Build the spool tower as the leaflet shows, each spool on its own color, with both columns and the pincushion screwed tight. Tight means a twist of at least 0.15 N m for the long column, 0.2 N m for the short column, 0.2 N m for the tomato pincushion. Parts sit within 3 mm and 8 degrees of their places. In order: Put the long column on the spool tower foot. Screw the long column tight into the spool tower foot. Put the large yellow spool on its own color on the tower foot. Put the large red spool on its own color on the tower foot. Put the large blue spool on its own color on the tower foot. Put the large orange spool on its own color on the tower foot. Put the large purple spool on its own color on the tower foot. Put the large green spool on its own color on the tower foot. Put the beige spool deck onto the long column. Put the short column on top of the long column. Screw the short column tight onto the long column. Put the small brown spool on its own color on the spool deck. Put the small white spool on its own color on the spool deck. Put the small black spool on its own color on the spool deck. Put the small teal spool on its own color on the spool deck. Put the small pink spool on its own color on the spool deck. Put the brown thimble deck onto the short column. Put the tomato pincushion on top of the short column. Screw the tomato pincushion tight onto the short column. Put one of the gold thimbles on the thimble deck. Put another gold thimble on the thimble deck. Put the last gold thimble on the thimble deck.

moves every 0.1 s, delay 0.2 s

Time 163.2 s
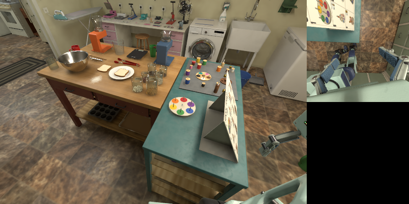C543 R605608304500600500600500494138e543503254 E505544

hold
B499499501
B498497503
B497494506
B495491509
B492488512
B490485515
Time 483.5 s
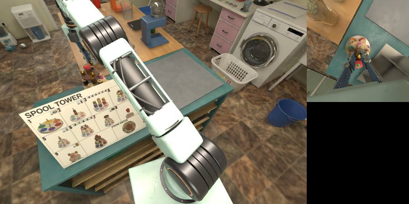C554 R415619400501600500598499481018e470554331 E482554

hold
hold
hold
R500502501
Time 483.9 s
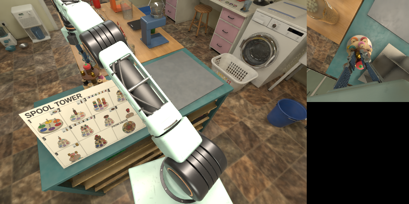C554 R415621400500600501598500481018e470553331 E482554

R500504501
R500506501
R500506500
R500509500
R500510500
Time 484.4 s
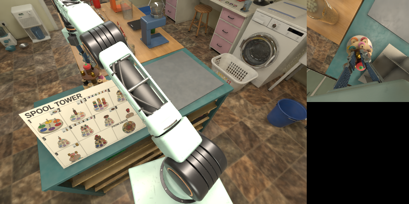C554 R415623400500600501598500481018e469554331 E482554

R500506501
hold
R500500500
hold
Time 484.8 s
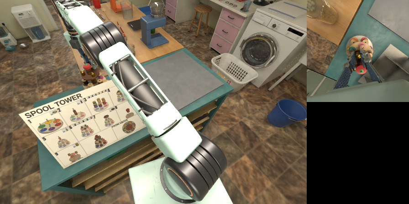C554 R415627400500600501598500481018e469554331 E482554

R500500500500500500515
R500499500500500500508
R500497500
R500492500
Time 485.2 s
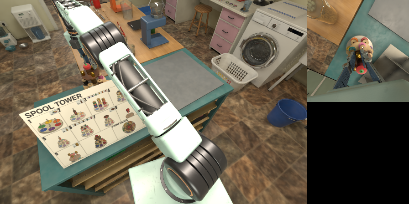C554 R415626400500600501598500481027e469554331 E482554

R500488500
R500483500
R501480499
R500474499
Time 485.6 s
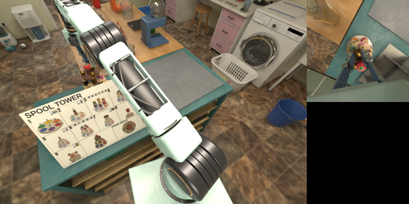C554 R415622400500600501598500481027e469554331 E482554

R500471499500500500540
R500476500499500500540
R500485500499500500540
R500494500500500500537
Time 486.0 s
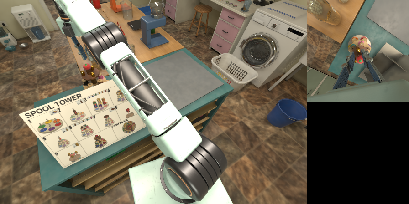C554 R415611400500600501598500481029e470555332 E482554

hold
hold
hold
hold
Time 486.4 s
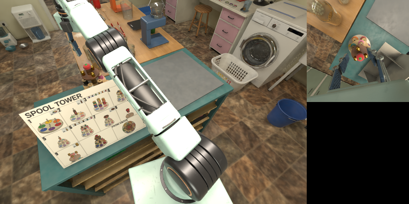C554 R415608400500600501598500481070e469559335 E482554

hold
hold
hold
hold
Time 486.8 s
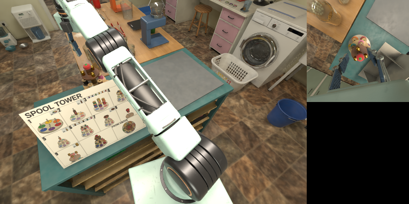C554 R415608400500600501598500481070e469559334 E482554

hold
hold
hold
hold
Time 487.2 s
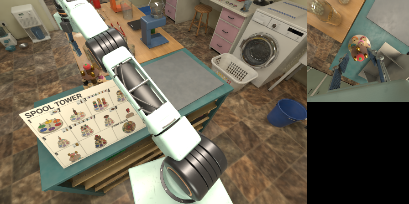C554 R415608400500600501598500481070e469559334 E482554

done
